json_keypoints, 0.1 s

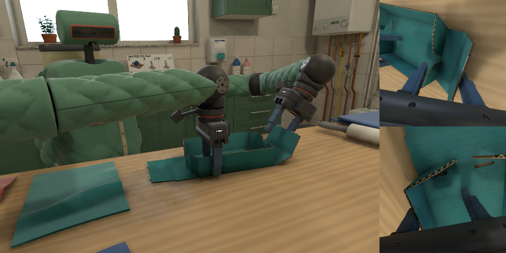R 679 24 16, 3 -2 -100, -87 49 -3, 65. L 753 227 66, -27 -48 -83, 41 73 -55, 55. Base. Camera 1061 -416 295, -69 66 -29, 70 72 -3
{"right": {"points": [676.2, 25.9, 135.5, 716.5, 2.8, 16.9, 642.1, 44.7, 14.3]}, "left": {"points": [785.2, 284.1, 166.0, 768.2, 253.9, 45.2, 737.3, 199.2, 86.5]}, "base": [0.0, 0.0, 0.000]}

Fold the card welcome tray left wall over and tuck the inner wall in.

{"right": {"points": [672.8, 28.0, 122.2, 715.8, 3.4, 5.0, 642.7, 45.1, -0.2]}, "left": {"points": [768.1, 255.8, 190.7, 756.2, 234.0, 67.5, 723.9, 177.1, 103.3]}, "base": [0.0, 0.0, 0.001]}
